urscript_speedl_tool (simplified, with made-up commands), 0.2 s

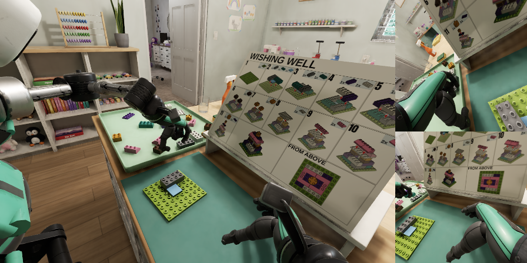R 109 329 232, -49 72 50, 72 0 70, 96, tips 15 -12 123, 21 106 124, 4 106 125, -13 107 122, -28 104 102. L -60 328 491, -3 100 2, -66 -1 -76, 34, tips 15 -13 110, 15 -81 111, 6 -43 74, -10 -40 66, -21 -39 59. Camera 393, 2 48 88, 100 -4 0

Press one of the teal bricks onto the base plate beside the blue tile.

right: speedl(in_tool([0.000, 0.000, 0.000, 0.00, 0.00, 0.00]), a=5)
right: rq_move(0)
right: set_thumb([0.000, 0.000, 0.000])
right: set_index([0.000, 0.000, 0.000])
right: set_middle([0.000, 0.000, 0.000])
right: set_ring([0.000, 0.000, 0.000])
right: set_little([0.000, 0.000, 0.000])
left: speedl(in_tool([-0.139, -0.140, -0.006, 0.00, 0.04, -0.30]), a=5)
left: rq_move(163)
left: set_thumb([0.000, 0.000, 0.000])
left: set_index([0.000, 0.000, 0.000])
left: set_middle([0.000, 0.000, 0.000])
left: set_ring([0.000, 0.000, 0.000])
left: set_little([0.000, 0.000, 0.000])
